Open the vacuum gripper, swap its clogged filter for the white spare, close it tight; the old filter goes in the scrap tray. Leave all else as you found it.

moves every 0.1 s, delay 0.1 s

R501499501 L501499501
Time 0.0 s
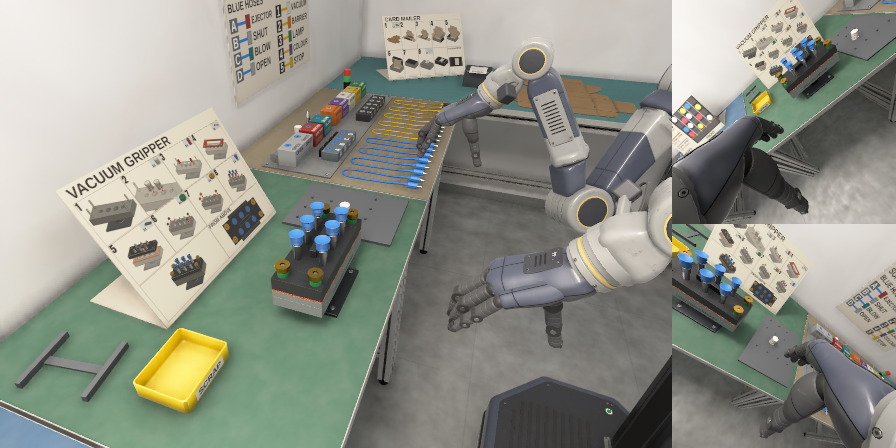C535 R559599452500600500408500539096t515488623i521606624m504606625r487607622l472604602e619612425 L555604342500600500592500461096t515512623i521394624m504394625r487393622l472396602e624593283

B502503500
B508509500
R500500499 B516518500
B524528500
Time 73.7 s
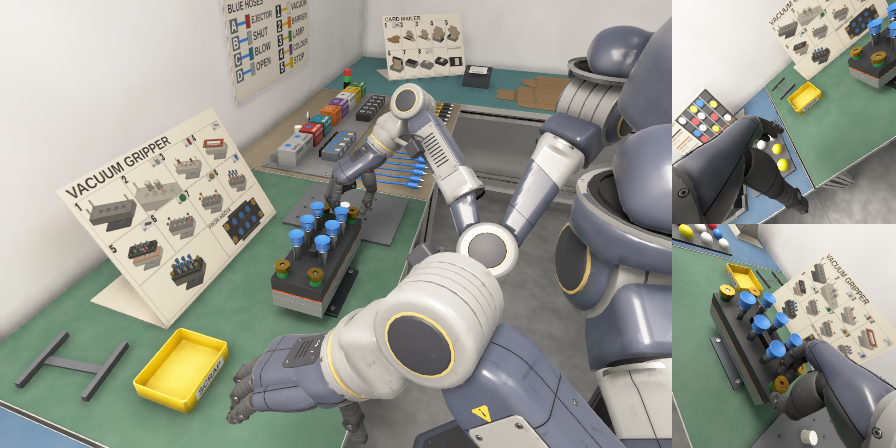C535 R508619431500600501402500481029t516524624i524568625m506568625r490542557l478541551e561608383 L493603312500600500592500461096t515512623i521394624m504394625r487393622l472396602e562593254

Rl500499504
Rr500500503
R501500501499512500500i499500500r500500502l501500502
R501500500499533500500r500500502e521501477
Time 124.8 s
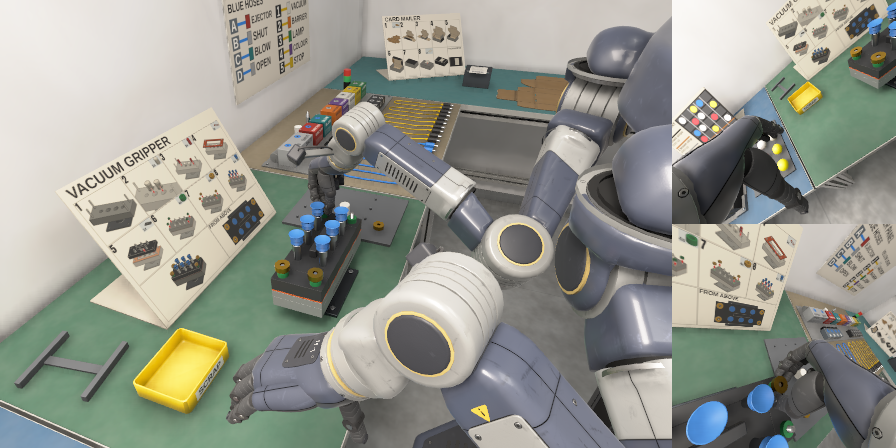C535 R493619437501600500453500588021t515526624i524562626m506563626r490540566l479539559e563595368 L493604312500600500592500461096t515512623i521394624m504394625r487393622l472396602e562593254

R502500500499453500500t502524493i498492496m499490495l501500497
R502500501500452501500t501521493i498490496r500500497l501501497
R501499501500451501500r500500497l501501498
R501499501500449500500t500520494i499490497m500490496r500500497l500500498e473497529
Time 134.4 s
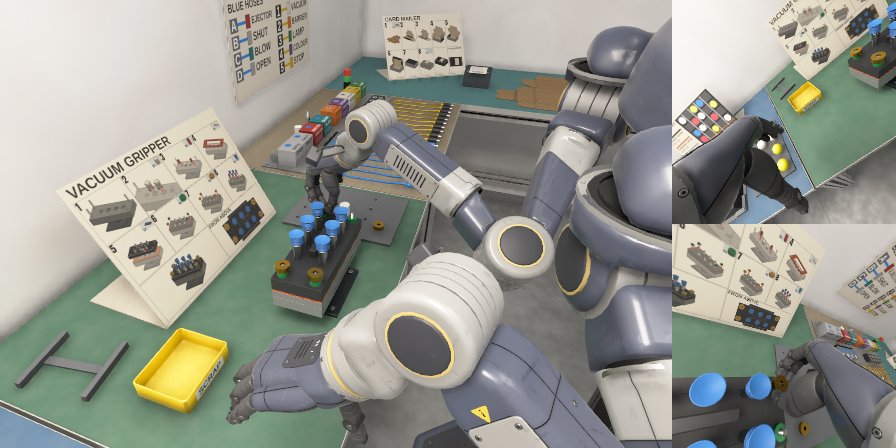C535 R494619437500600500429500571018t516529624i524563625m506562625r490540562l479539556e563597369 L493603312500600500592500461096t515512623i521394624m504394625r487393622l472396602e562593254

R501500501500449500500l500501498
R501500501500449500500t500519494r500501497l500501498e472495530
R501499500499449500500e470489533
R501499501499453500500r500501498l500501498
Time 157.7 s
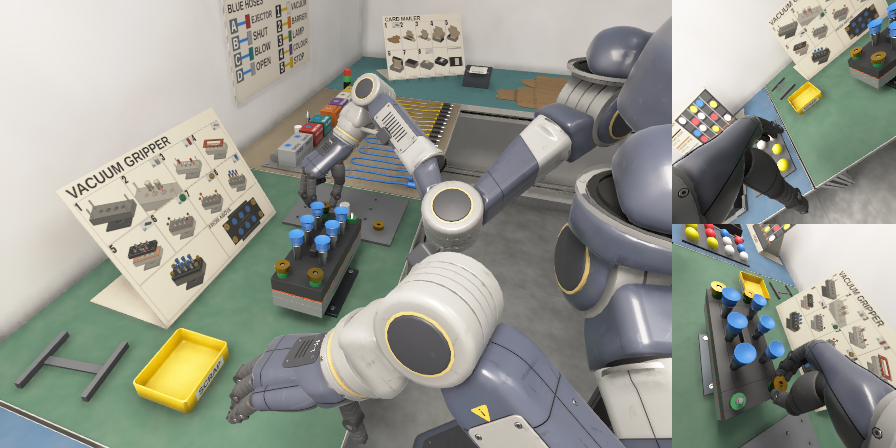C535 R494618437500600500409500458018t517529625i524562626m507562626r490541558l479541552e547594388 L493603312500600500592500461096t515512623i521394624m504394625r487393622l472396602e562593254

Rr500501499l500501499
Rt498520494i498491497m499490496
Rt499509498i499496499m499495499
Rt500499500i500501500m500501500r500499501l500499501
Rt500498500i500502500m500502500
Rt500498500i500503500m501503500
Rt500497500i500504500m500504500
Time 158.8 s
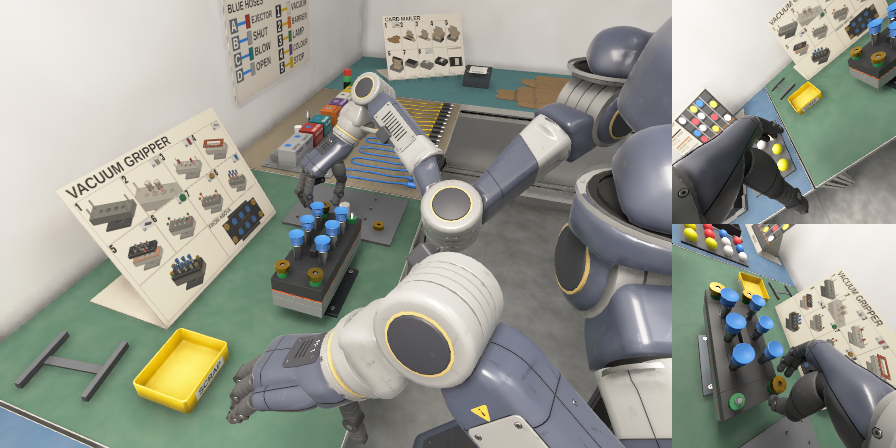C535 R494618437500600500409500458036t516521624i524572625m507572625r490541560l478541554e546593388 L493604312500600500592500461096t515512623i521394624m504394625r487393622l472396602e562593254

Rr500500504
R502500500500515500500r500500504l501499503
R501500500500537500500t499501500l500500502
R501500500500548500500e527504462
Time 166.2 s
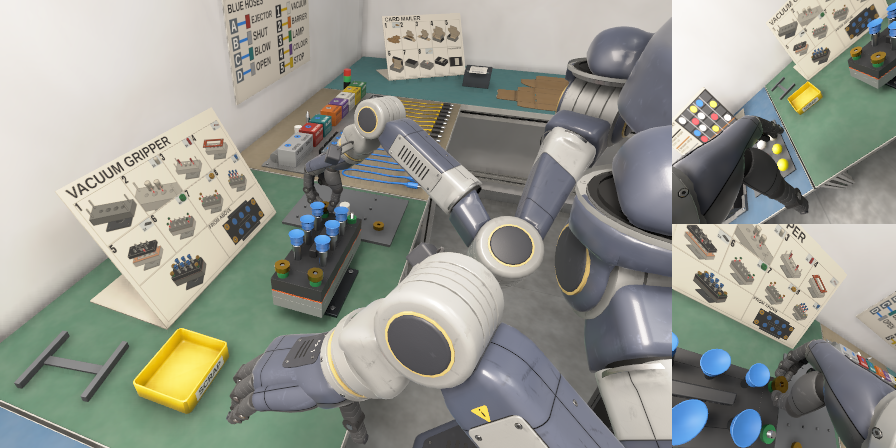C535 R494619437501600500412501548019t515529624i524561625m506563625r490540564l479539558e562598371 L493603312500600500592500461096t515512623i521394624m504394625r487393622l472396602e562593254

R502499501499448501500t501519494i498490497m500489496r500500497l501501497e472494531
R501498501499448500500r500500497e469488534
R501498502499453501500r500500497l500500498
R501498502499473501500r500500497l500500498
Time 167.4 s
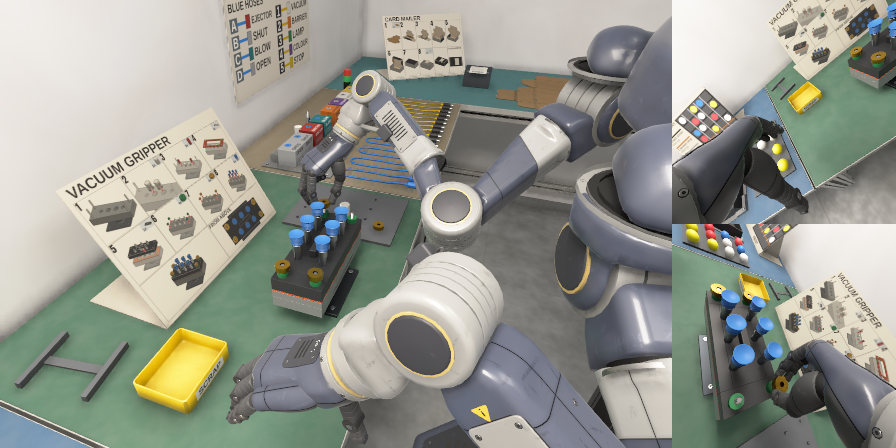C535 R494617437499600501409500458018t515529624i523561625m506563626r490542557l478542551e547595389 L493603312500600500592500461096t515512623i521394624m504394625r487393622l472396602e562593254

R504492504499503500500e496493499
R507492508499506500500
R509492509500507500500
R510493510500507500500
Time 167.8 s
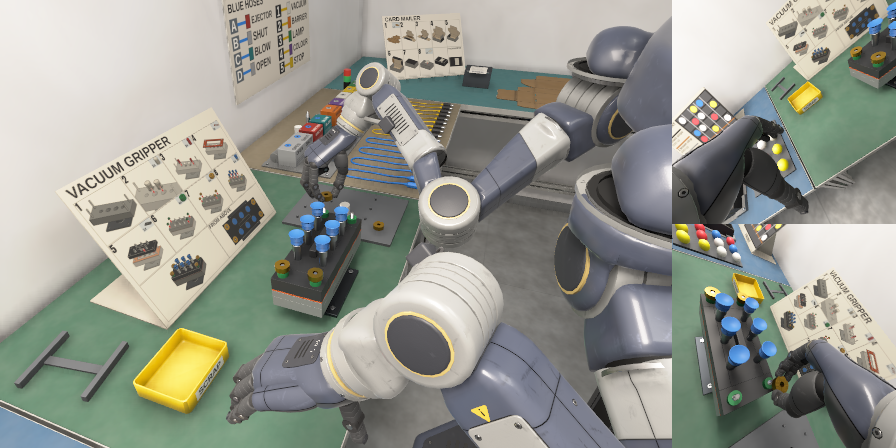C535 R496613439500600500407500463018t515529624i523561625m506563625r490542556l478542551e545593389 L493604312500600500592500461096t515512623i521394624m504394625r487393622l472396602e562593254

R515499514500508500500
R522505518500510500500
R525507519500511499500
R525507520500511499500e502505503
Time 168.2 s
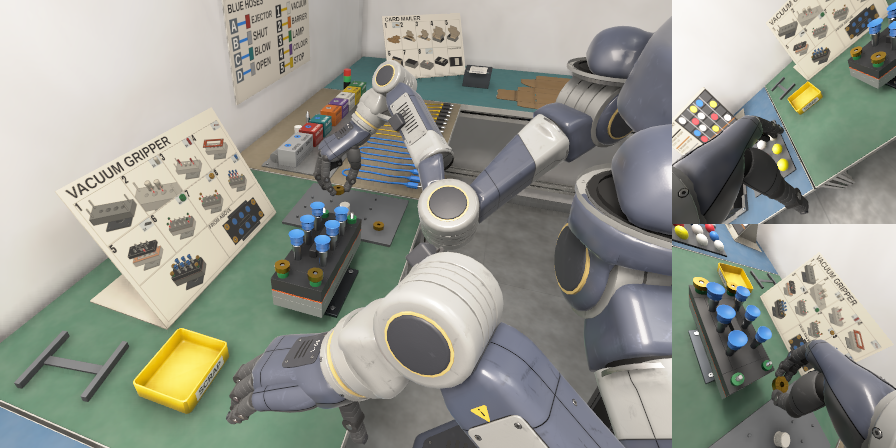C535 R503614446500600500403500477018t515529624i523561625m506563625r490542556l478542551e546594390 L493604312500600500592500461096t515512623i521394624m504394625r487393622l472396602e562593254

R524507520500510500500
R524508520500510500500
R524508520500511500500
R524507521500511500500
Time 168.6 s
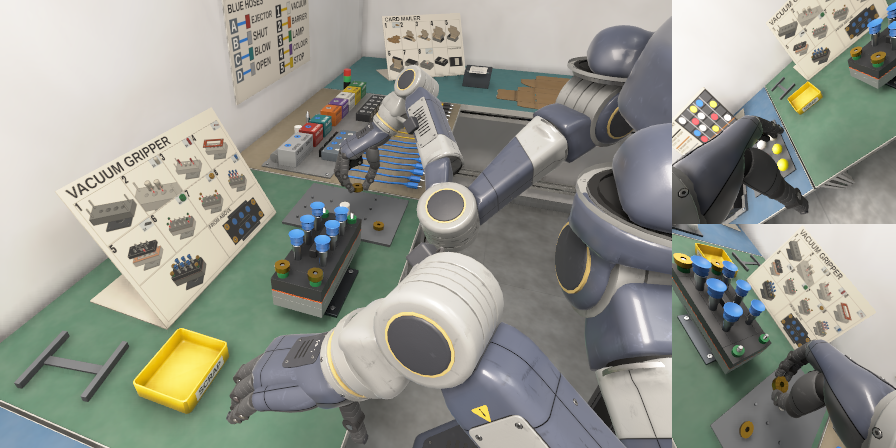C535 R513617454500600500400500493018t515529624i523561625m506563625r490542556l478542551e547597392 L493604312500600500592500461096t515512623i521394624m504394625r487393622l472396602e562593254

R525507521501511500500e499504507
R524508520501510500500
R518514515500509500500
R513521511500508499500t499519494i499491497r500501500
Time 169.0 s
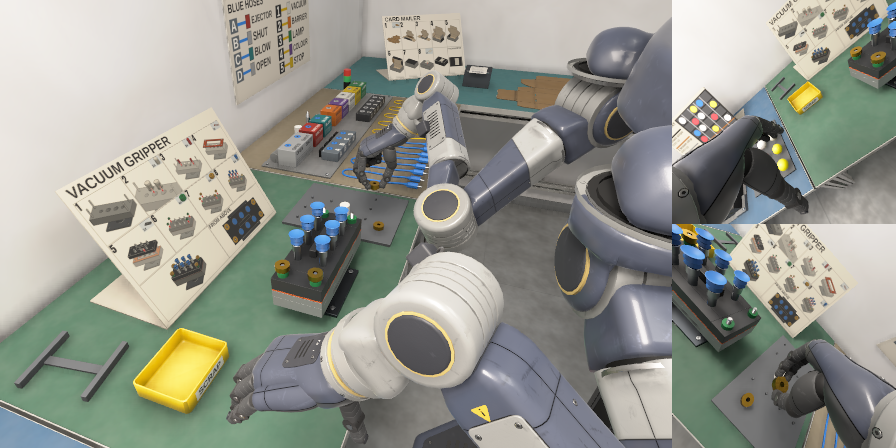C535 R523621463499600501400499509018t515529624i523561625m506563625r490542556l478542551e547599396 L493603312500600500592500461096t515512623i521394624m504394625r487393622l472396602e562593253

R510524509500507499500
R509524509500506500500e508508497
R509525510500506500500i499492497m500488494
R510525510500507500500
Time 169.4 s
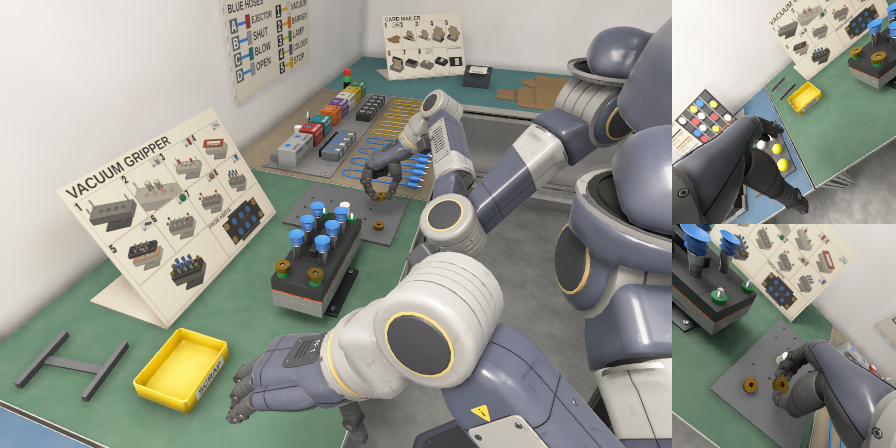C535 R527632467500600500402500520018t514529624i524560625m506563626r490543556l478542551e550604395 L493603312500600500592500461096t515512623i521394624m504394625r487393622l472396602e562593254

R510525509500507500500
R509524508500506500500t502519495e507506496
R506519505
R503514502501501501500
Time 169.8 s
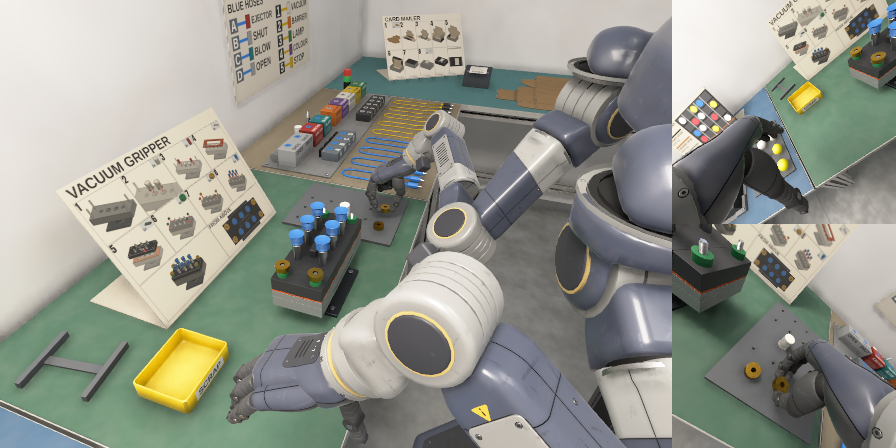C535 R531643471501600500404501529018t513529624i524559625m507563625r490543556l478542551e554607394 L493603312500600500592500461096t515512623i521394624m504394625r487393622l472396602e562593254

R502510501t503520494i498494498
R501507500
hold
hold
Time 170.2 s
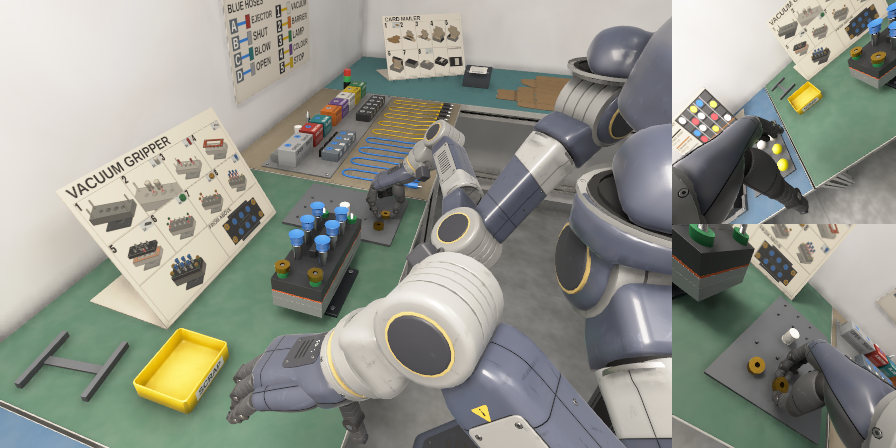C535 R531647471500600501404500529018t514528625i523560625m507562625r490543556l478542551e556609393 L493603312500600500592500461096t515512623i521394624m504394625r487393622l472396602e562593254

hold
R501500501t501510497i499496499m499494498
Rt499500500i500499500m500499500
Rt500499500i500501500m500501500
Rt500498500i500503500m501503500
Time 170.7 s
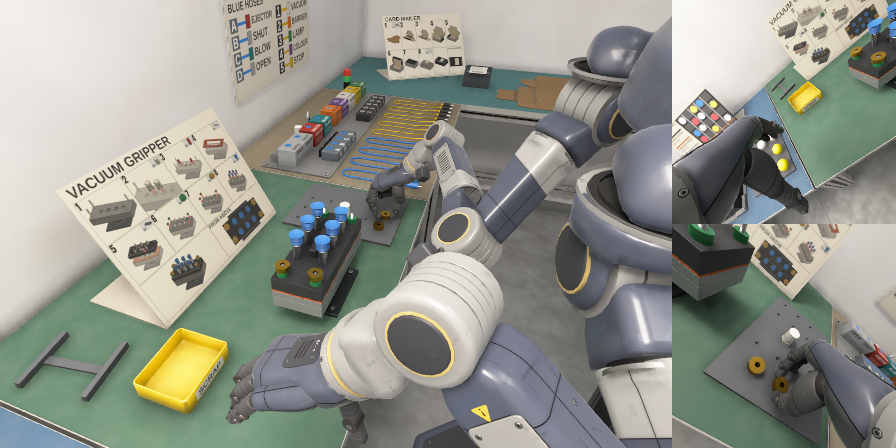C535 R531647471500600501404500529019t514527625i523560625m507563625r490543556l478542551e556609393 L493603312500600500592500461096t515512623i521394624m504394625r487393622l472396602e562593254

Rt500497500i500504500m500504500
Rt500493500i500509500m500508500r500499502l500499501
Rt501495500i500509500r500500504l500498504
Rr500499504l500499503
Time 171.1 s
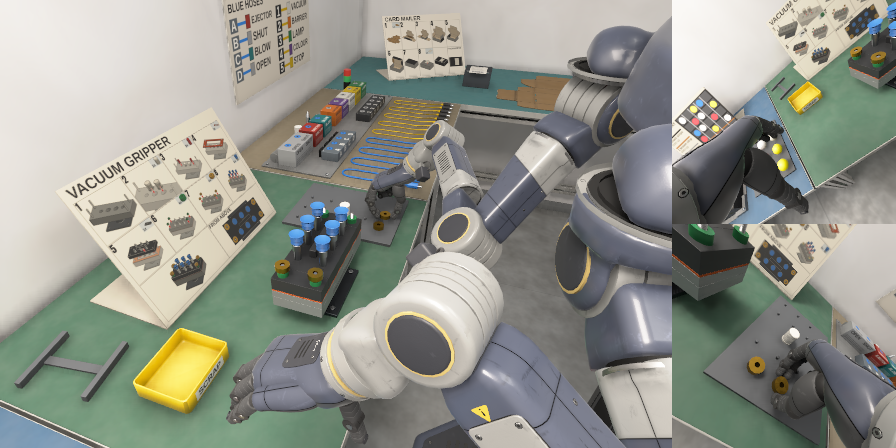C535 R531647471500600501404500529029t514523625i523566625m507568625r490543557l478541551e556609393 L493603312500600500592500461096t515512623i521394624m504394625r487393622l472396602e562593254

Rr500497504l501499505
Rt500501500m499501500r500497504
Rl501499504
Rr500500502l500500502
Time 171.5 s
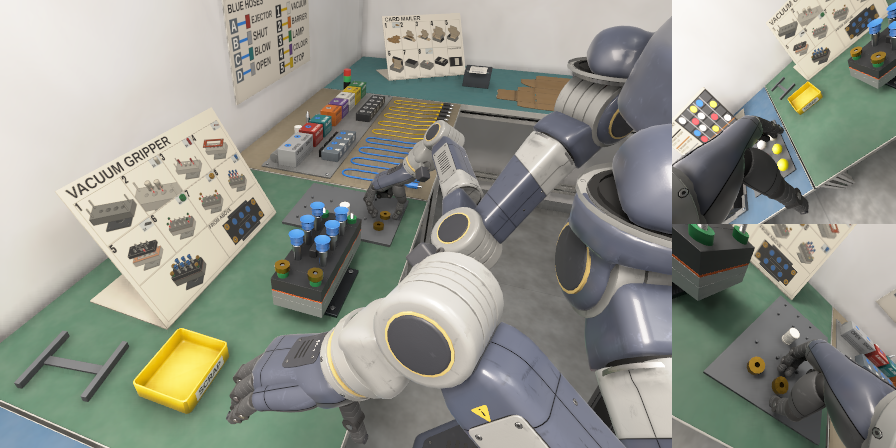C535 R531647471500600501404500529037t515521625i523572625m507572625r490540562l479539557e556609393 L493603312500600500592500461096t515512623i521394624m504394625r487393622l472396602e562593254

Rr500500502l500500502
hold
Rr500501502
R501497500
R501491500
R502486500
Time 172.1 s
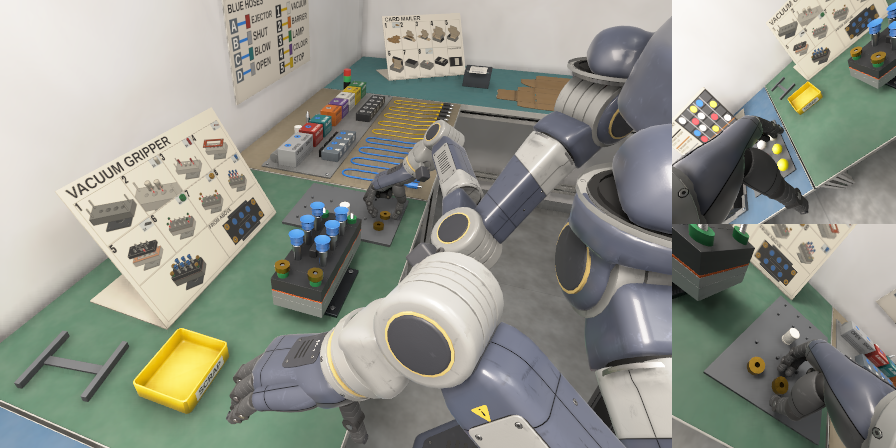C535 R531647471500600501404500529036t515521625i523572625m506573625r490540566l479539560e556609393 L493603312500600500592500461096t515512623i521394624m504394625r487393622l472396602e562593254

R502485500
R500484498499501500500e493492500
R496480493499502500500
R494478489500503500500
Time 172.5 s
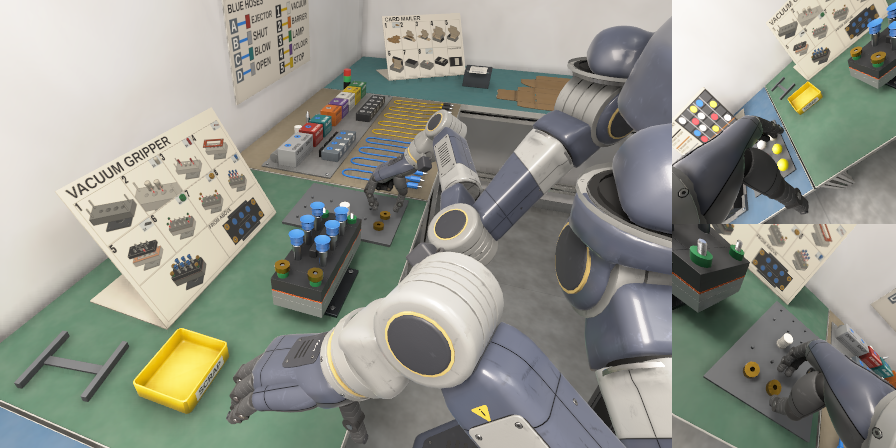C535 R531640471500600500405500530036t515521625i523572625m506573625r490540566l479539560e554607393 L493603312500600500592500461096t515512623i521394624m504394625r487393622l472396602e562593254

R494477487500504500500
R494476487500504500500e496488487
R494476487500503500500
R494477487500503500500
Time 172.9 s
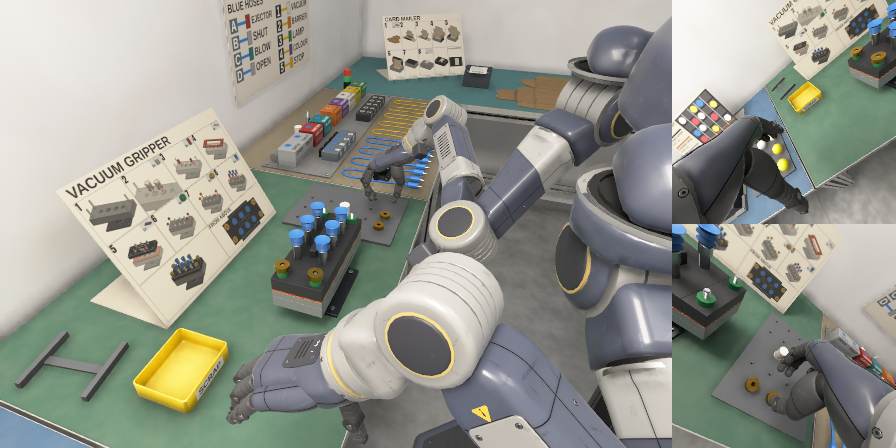C535 R528630465500600501406500535036t515521625i523572625m506573625r490540566l479539560e553602388 L493604312500600500592500461096t515512623i521394624m504394625r487393622l472396602e562593254

R494477488500503500500
R491479485500503500500
R487483479499504500500e508489478
R486487474500505500500
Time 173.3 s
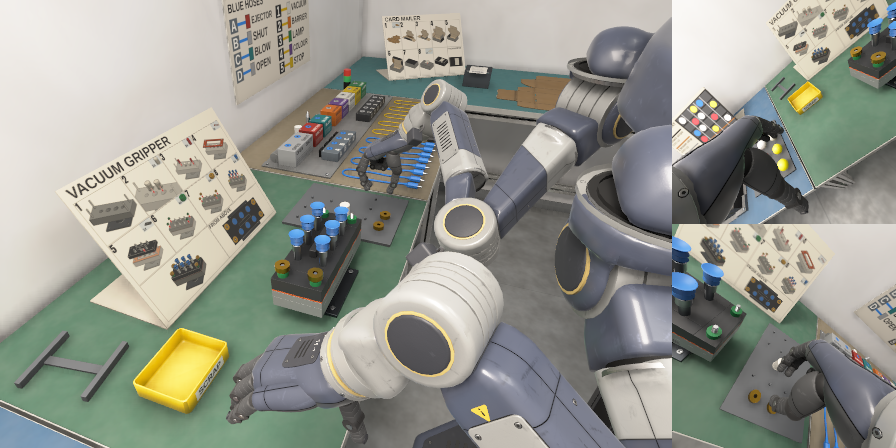C535 R524620459500600501408500539036t515521625i523572625m506573625r490540566l479539560e553598382 L493603312500600500592500461096t515512623i521394624m504394625r487393622l472396602e562593253

R486487472500505500500
R486487473500504500500
R485487474500504500500e513492479
R487491476500504500500
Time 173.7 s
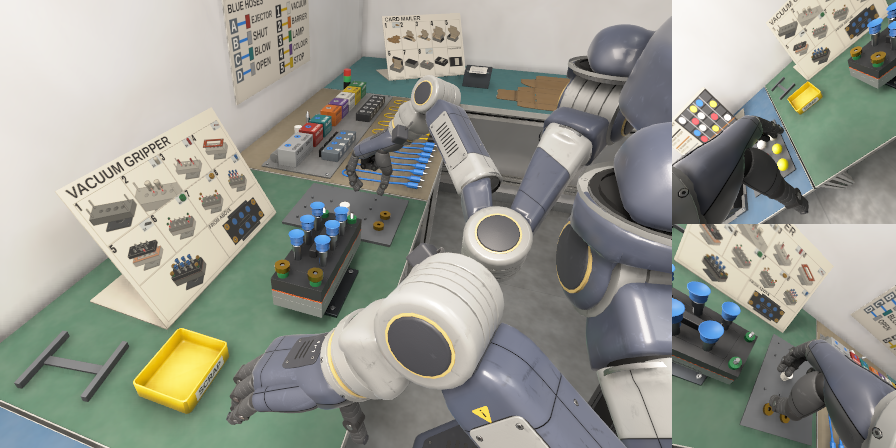C535 R517614447500600501411500546036t515521625i523572625m506573625r490540566l479539560e560595371 L493604312500600500592500461096t515512623i521394624m504394625r487393622l472396602e562593254

R490498481500503500500
R492503485500503501500
R493505487499503501500
R494505487500503500500
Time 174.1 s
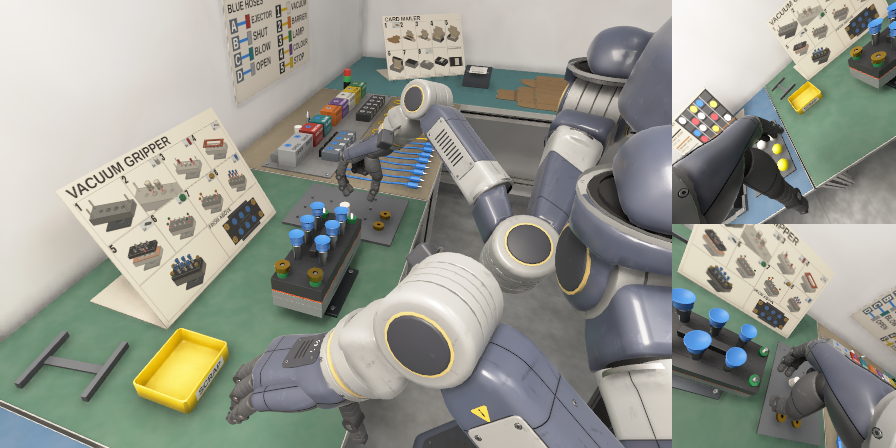C535 R512613437500600501414500551036t515521625i523572625m506573625r490540566l479539560e566595365 L493603312500600500592500461096t515512623i521394624m504394625r487393622l472396602e562593254

R494505486500503500500
R495503489
R498501496500501500500
hold
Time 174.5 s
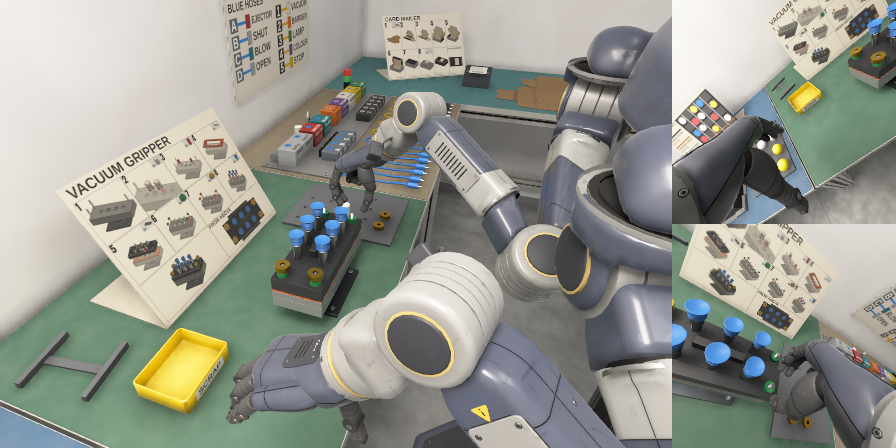C535 R508615432500600500416500554036t515521625i523572625m506573625r490540566l479539560e571596362 L493603312500600500592500461096t515512623i521394624m504394625r487393622l472396602e562593254

hold
hold
hold
R501505500t500504499m500499500e502500498
R501511500t501510498i500497499m500496499r500500498l500500498
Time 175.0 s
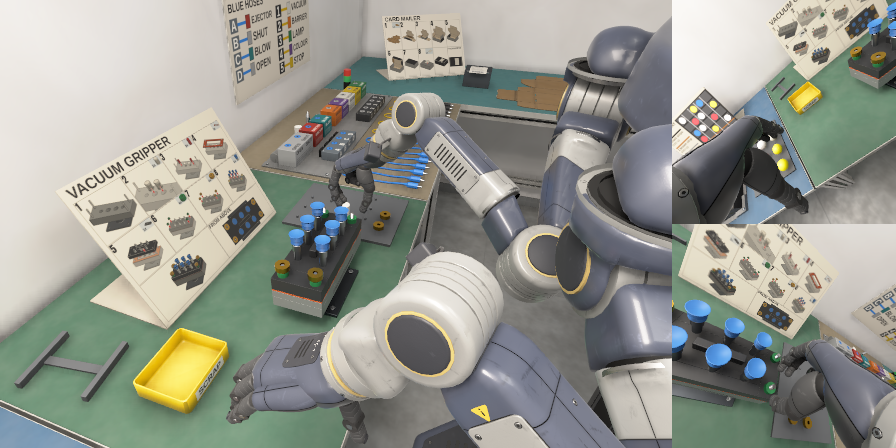C535 R508615432500600501416500555036t515522625i523572625m506573625r490540566l479539560e571596362 L493604312500600500592500461096t515512623i521394624m504394625r487393622l472396602e562593254

R502513500t500503499i500499500m500499500r500500499l500500499
R502512501t501508498i500496499m500496499r500500498l500500499
R501509501t500498500i500501500m500500501r500500501l500500501
R500505500t500505500i500498500m500497500r500500499l500500499
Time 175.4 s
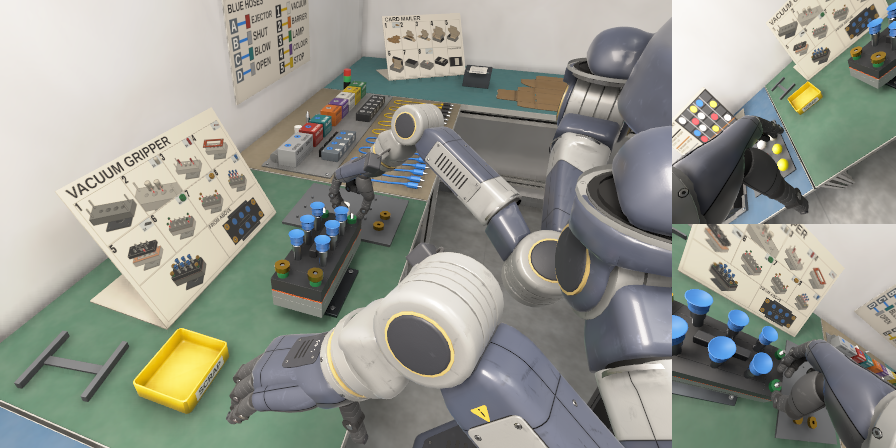C535 R508620432500600501416500555027t515528623i523570625m506570625r490540565l479539559e573599362 L493603312500600500592500461096t515512623i521394624m504394625r487393622l472396602e562593253

R501504500t499494502i500501501m500501501r500500501l500500501
R502504500
hold
hold
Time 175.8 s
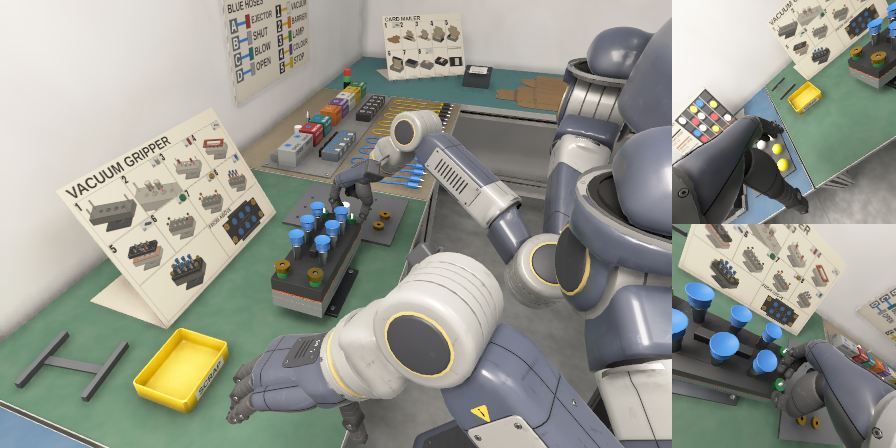C535 R508623431500600501416500555029t515526624i523570625m506570625r490540565l479539559e574600363 L493604312500600500592500461096t515512623i521394624m504394625r487393622l472396602e562593253

Rt500505500i500496500m500495500
Rt500506500i500495500
Rt500506500i500495500m500494500
Rt500505500i500495500m500494500
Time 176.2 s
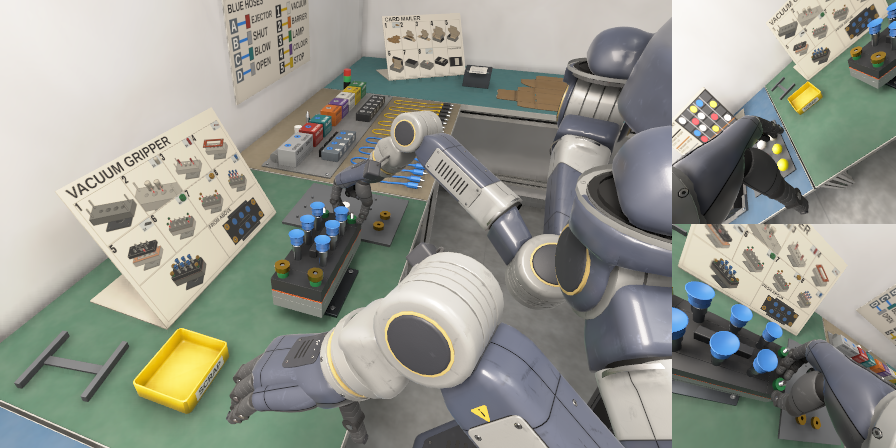C535 R508623431500600501416500555022t515529625i523566625m506565626r490540566l478539560e575600363 L493604312500600500592500461096t515512623i521394624m504394625r487393622l472396602e562593253

Rt500505500i500495500m500494500
Rt500505500i500495500m500494500
Rt500500499i500495500m500494500
Ri500495500m500494499
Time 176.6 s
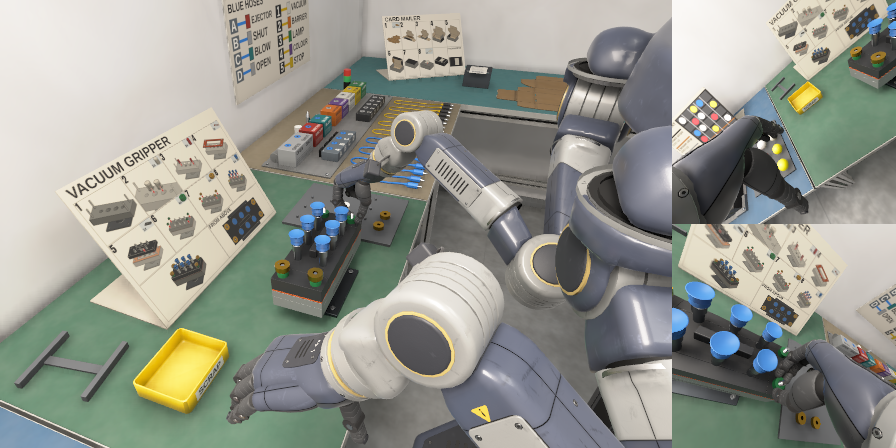C535 R508623431500600501416500555011t515533625i524560626m506559626r490540566l478539560e575600363 L493603312500600500592500461096t515512623i521394624m504394625r487393622l472396602e562593253

Ri500494500
Ri500494500m500500499
Ri500494499
Rt501504499i499498499m500497499l500500499
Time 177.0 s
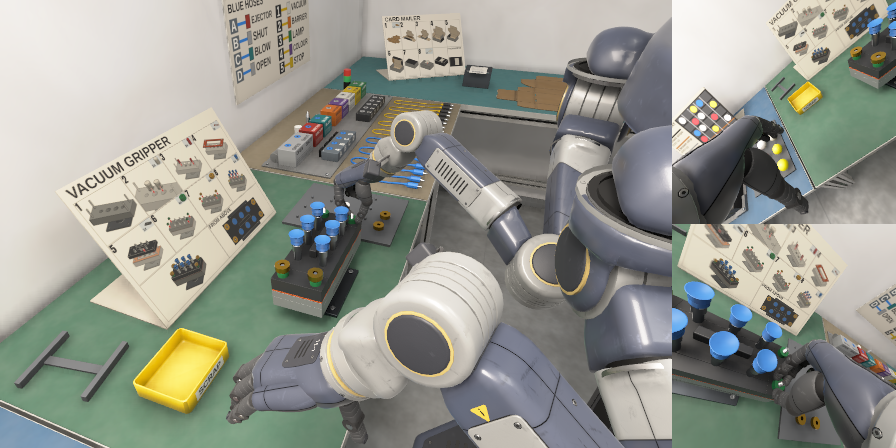C535 R508623432500600501416500555009t515531624i524554626m506556625r490540566l478539560e574600363 L493603312500600500592500461096t515512623i521394624m504394625r487393622l472396602e562593253

R501497500t501507499i499498499m500495499r500500497l501500497
R501493501t501505499i499499499m500496499
R501491501i499498499m500495498r500500497l501500497
R502491500t500505499i499497499r500500497l500500498
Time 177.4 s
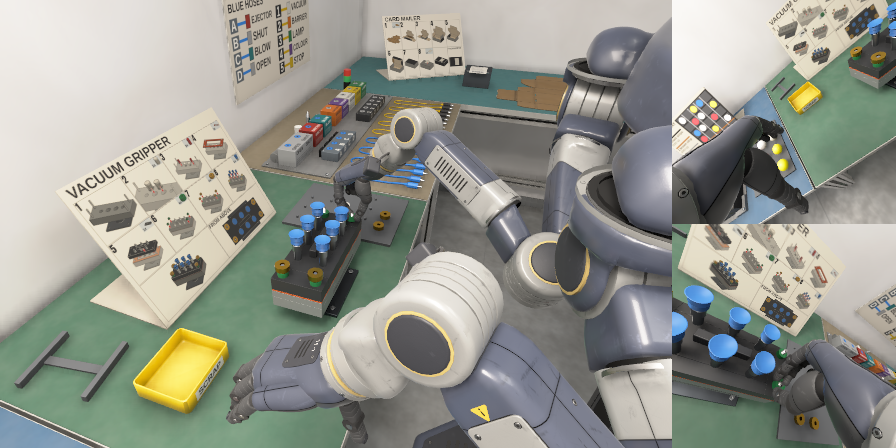C535 R508621432500600501416500555007t515533624i523554625m506556626r490540563l479539557e574599363 L493603312500600500592500461096t515512623i521394624m504394625r487393622l472396602e562593253

R502491500l500500498
R501491500r500500497l500500498
R501492500l500501498
R501492500
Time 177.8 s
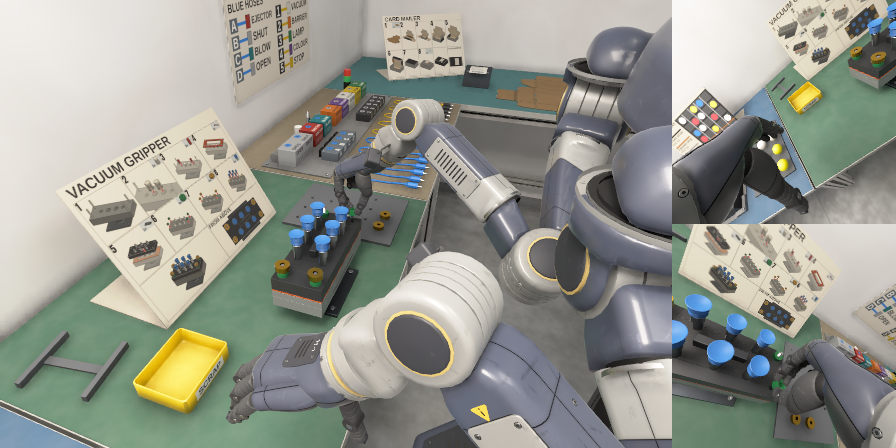C535 R508617432500600501416500555007t515533624i523553625m506556626r491540560l479539554e572598362 L493603312500600500592500461096t515512623i521394624m504394625r487393622l472396602e562593253

Rr499501499l500501499
hold
hold
Rt500503499i500499499m500497498
Rt500501500i500500501m500499500r501500500
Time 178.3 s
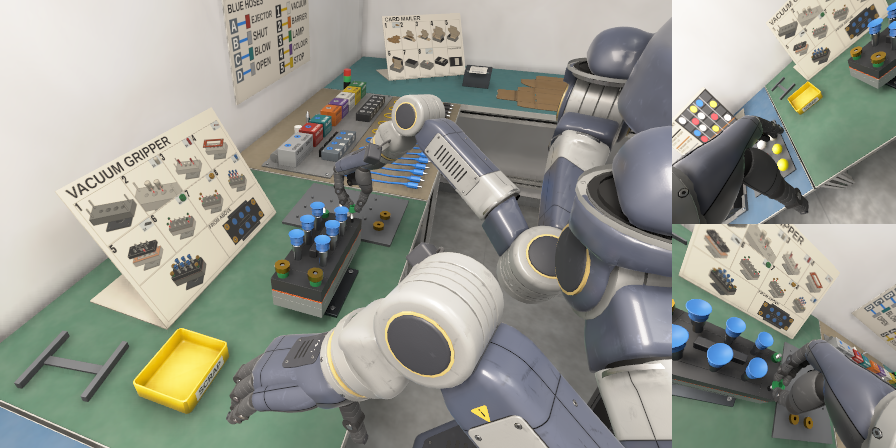C535 R508616431500600501416500555007t515533624i523553625m506555626r490541559l479541553e571596362 L493603312500600500592500461096t515512623i521394624m504394625r487393622l472396602e562593253

Rt500499500i500502500m500502500
Rt500497500i500503500m500503500
Rt500497500m500503500
Ri500502500m500502500
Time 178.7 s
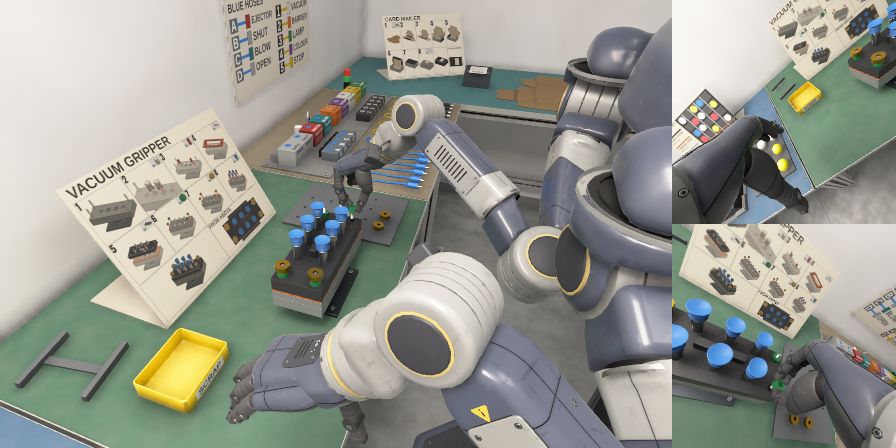C535 R508616431500600501416500555010t515531624i523555626m507557626r491541559l479541553e571596362 L493603312500600500592500461096t515512623i521394624m504394625r487393622l472396602e562593253

Rt500501500i500504500m500503500r499500502l500499502
Rt500503500i500504500m500502499r499499504l500498503
Rr500499504
Rr500500504l501499503
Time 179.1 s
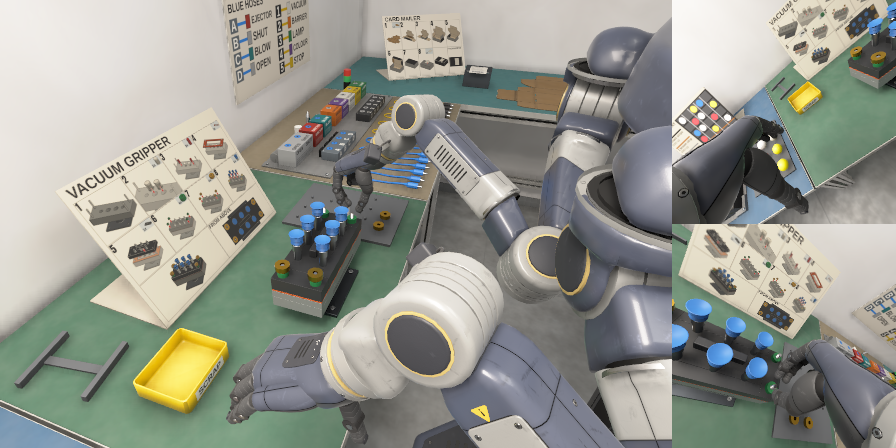C535 R508616432500600501416500555015t515531624i523559626m507561626r490541561l479539555e571596362 L493603312500600500592500461096t515512623i521394624m504394625r487393622l472396602e562593253

Rl500500502
Rr500500502l500500502
Rr500500502
Rt500492500i500509500m500508500l500500502
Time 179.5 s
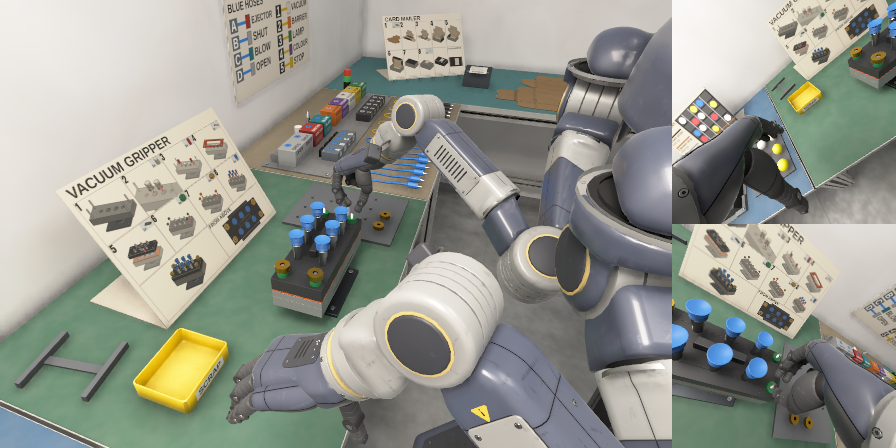C535 R508616432500600501416500555014t515532624i523561626m507561625r490540565l479539558e571596362 L493603312500600500592500461096t515512623i521394624m504394625r487393622l472396602e562593253

R501501501
hold
R501502500
R501504500m500501500
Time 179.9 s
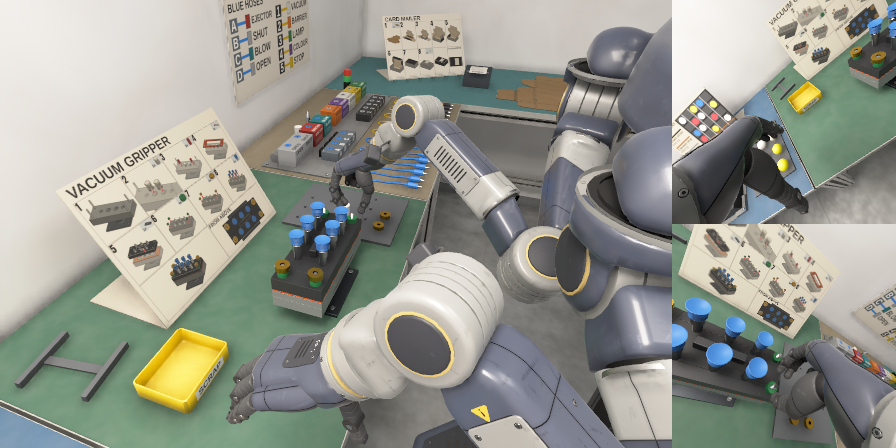C535 R508616432500600501416500555029t515525624i523569626m507569625r490540566l479539560e571597362 L493603312500600500592500461096t515512623i521394624m504394625r487393622l472396602e562593253

R502506500
R502508501e504501499
R501509501
R501508500
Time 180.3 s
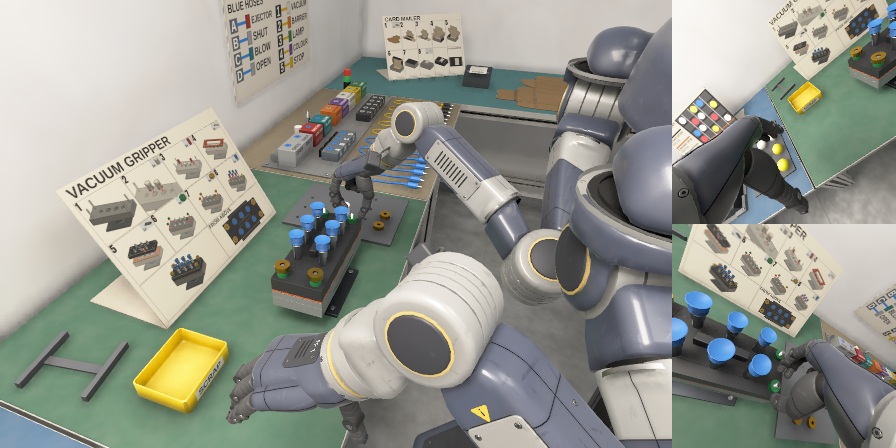C535 R508619432500600501416500555030t515524624i523570626m507569625r490540566l479539560e573598362 L493603312500600500592500461096t515512623i521394624m504394625r487393622l472396602e562593254

R501506500
R501505500
R502504500
R502503501
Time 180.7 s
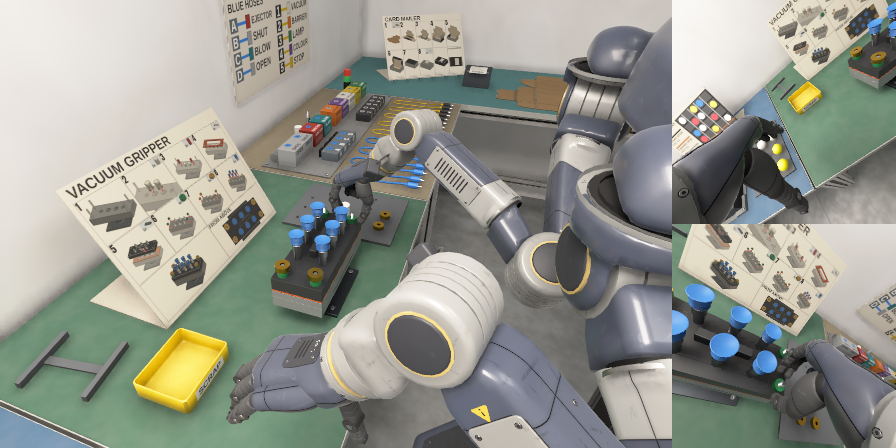C535 R508622431500600501416500555030t515524624i523570626m507569625r490540566l479539560e574599362 L493604312500600500592500461096t515512623i521394624m504394625r487393622l472396602e562593254

hold
hold
Rt500504500i500495500m500496500
Rt500505500i500494500m500495500
Rt500505500i500494500m500495500
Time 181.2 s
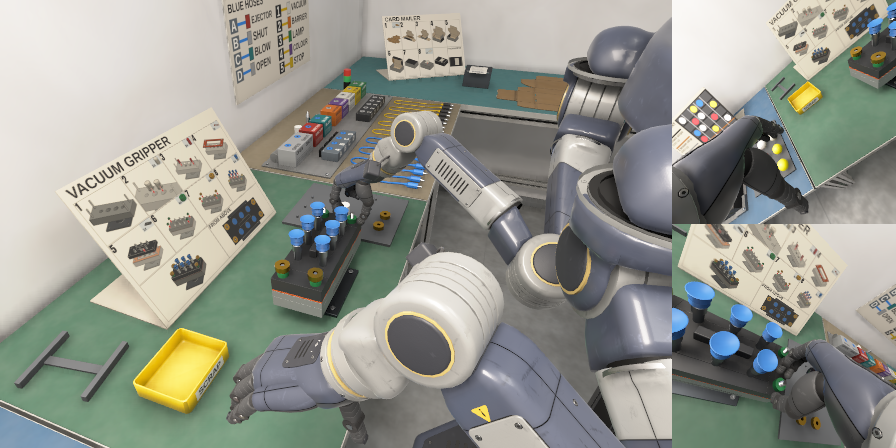C535 R508623432500600501416500555024t515527624i524566626m507566625r490540566l478539560e575600363 L493603312500600500592500461096t515512623i521394624m504394625r487393622l472396602e562593254

Rt500504500i500494500m500495500
Rt500504500i500494500m500495500
Rt500504500i500494500m500495500
Rt500504500i500494500m500495500
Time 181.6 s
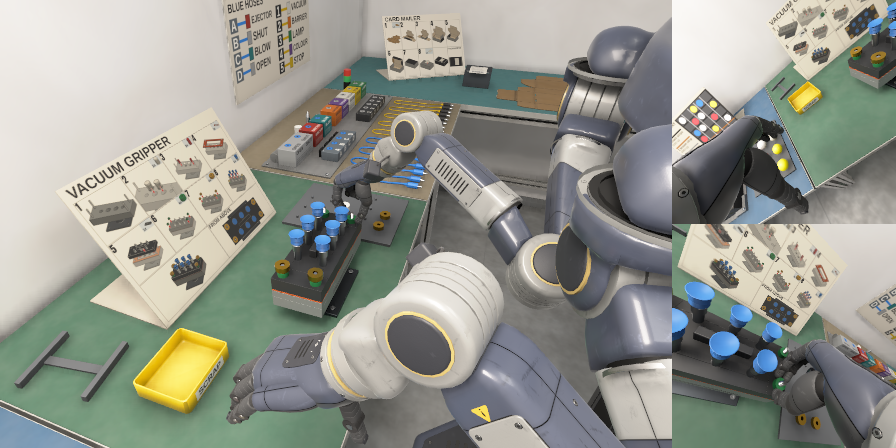C535 R508623432500600501416500555014t515531624i524560626m507561625r490540566l478539560e575600363 L493603312500600500592500461096t515512623i521394624m504394625r487393622l472396602e562593254

Rt500499500i500493500m500495500
Ri500493500m500494500
Ri500499499m500494500
Rt501505499i499497498m500498498r500500499
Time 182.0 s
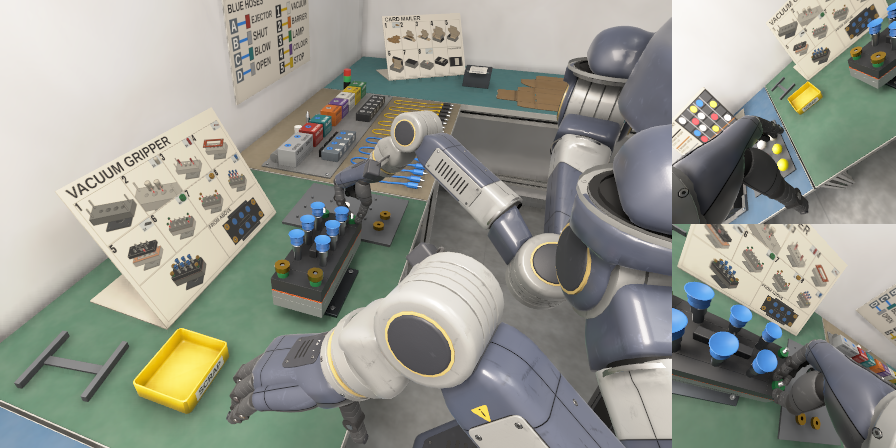C535 R508623432500600501416500555009t515531625i524553626m507556626r490540566l478539560e575600363 L493603312500600500592500461096t515512623i521394624m504394625r487393622l472396602e562593254

Rt501509498i499496498m499497498r500500497l501501498
hold
Rt500505499m500499499r500500497l501500497
R501497500r500500497l500500498
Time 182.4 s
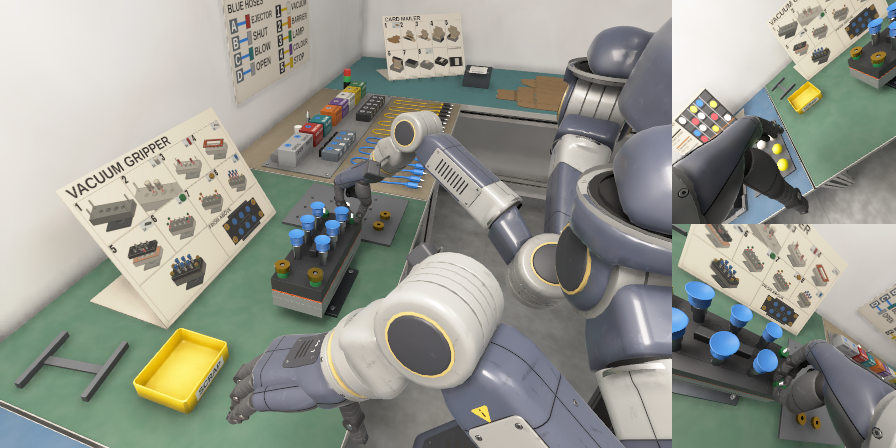C535 R508623431500600501416500555004t515534624i524552625m506555625r490540563l479539558e575600363 L493603312500600500592500461096t515512623i521394624m504394625r487393622l472396602e562593254

R501493500r500501498l500500498
R501491501
R501491501
R501491501
